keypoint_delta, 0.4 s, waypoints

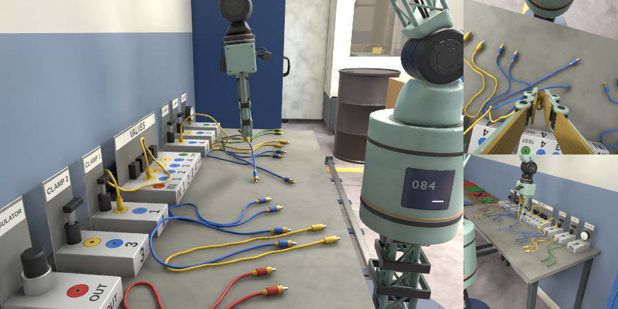R 42 271 1080, 9 100 -3, -2 -3 -100, 12. Camera 1249, 0 31 95, 100 1 0

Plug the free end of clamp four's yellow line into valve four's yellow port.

R504553541503500492503501516
